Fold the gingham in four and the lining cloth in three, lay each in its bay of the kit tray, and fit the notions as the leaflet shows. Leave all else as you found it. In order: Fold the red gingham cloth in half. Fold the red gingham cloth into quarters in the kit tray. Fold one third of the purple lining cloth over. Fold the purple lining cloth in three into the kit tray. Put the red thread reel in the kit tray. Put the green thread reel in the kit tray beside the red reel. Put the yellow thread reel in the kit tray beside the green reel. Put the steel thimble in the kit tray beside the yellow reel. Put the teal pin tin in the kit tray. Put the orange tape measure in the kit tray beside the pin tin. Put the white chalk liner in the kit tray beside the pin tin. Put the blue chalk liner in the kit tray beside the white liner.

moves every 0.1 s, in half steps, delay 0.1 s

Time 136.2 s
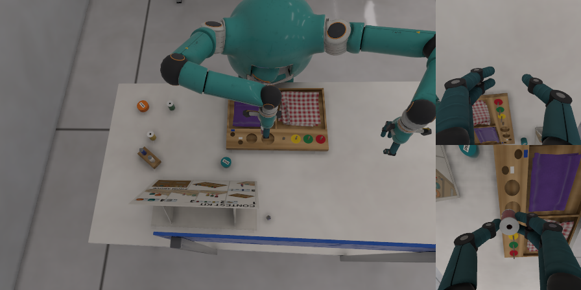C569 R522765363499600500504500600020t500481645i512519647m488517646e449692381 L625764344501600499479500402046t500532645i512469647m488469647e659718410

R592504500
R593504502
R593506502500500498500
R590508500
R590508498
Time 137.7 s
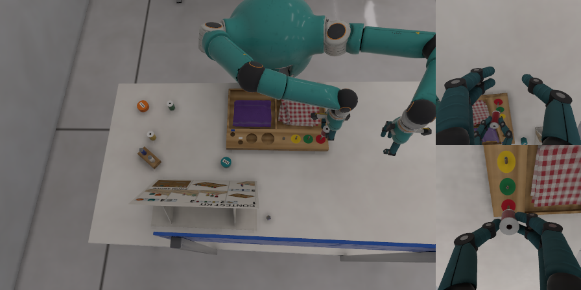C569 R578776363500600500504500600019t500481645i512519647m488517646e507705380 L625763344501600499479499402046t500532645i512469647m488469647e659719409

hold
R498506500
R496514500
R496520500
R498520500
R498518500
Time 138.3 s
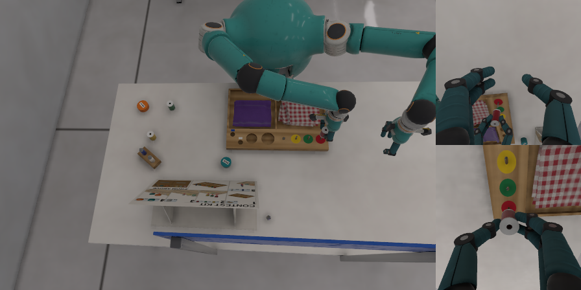C569 R578779363500600500504500600019t500481645i512519647m488517646e506706379 L625763344501600499479500402046t500532645i512469647m488469647e659719409

R498516500
R498510500
hold
Rt500512496i500487495m500493498
hold
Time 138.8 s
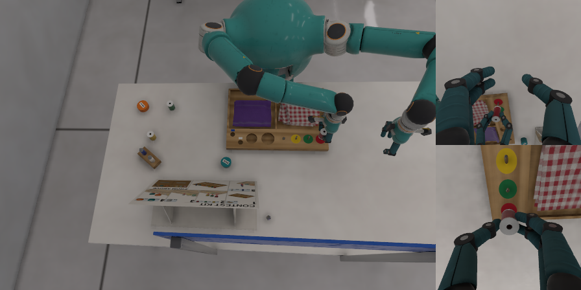C569 R577782363500600500504500600019t500481645i512519647m488517646e506707379 L625763344501600499479500402046t500532645i512469647m488469647e659719409

R502500500
R504502500
R504504500
hold
R502500500
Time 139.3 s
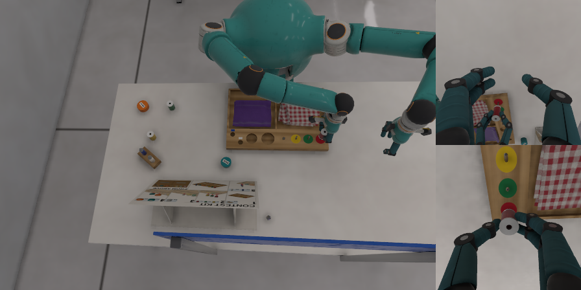C569 R578782363500600500504500600019t500481646i512518646m488517646e506708379 L625763344501600499479500402046t500532645i512469647m488469647e659719409

hold
hold
R500504498
R500508498
R500510498
R500508498
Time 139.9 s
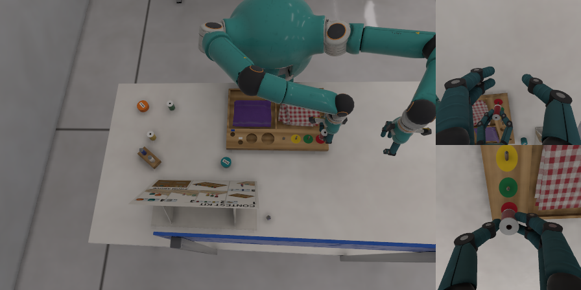C569 R578783363500600500504500600019t500481646i512518646m488517646e507708379 L625763344501600499479500402046t500532645i512469647m488469647e659719409

hold
hold
hold
R498506502
R498510502
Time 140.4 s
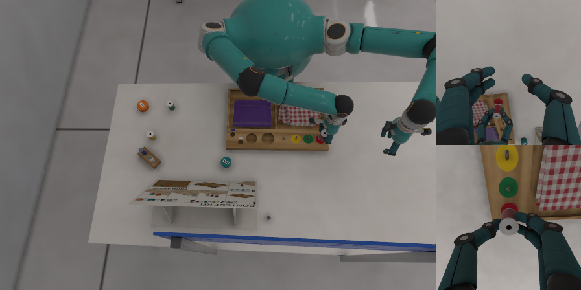C569 R578784363500600500504500600019t500481646i512518646m488517646e507709379 L625763344501600499479500402046t500532645i512469647m488469647e659719409

R500514502
R500514502
R500514500
R502514500
R502512500
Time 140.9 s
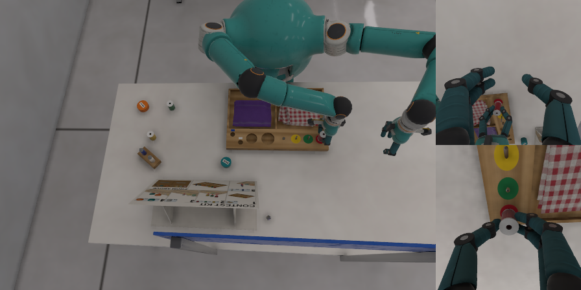C569 R578788363500600500504500600019t500481646i512518646m488517646e507710378 L625763344501600499479500402046t500532645i512469647m488469647e659719409

R500510500
R500510500
R500508500
R500506500
R498506500
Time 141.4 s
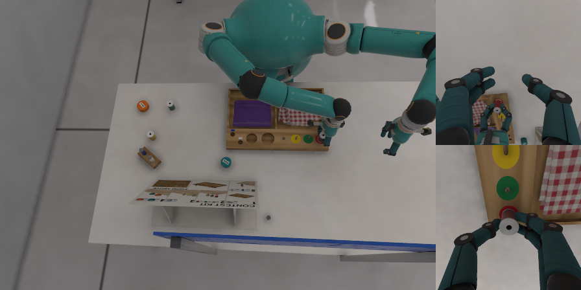C569 R578791363500600500504500600019t500481646i512518646m488517646e507712378 L625763344501600499479499402046t500532645i512469647m488469647e659719409

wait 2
R500502500
R500498500
R498496500
R498494500
R500494500
hold
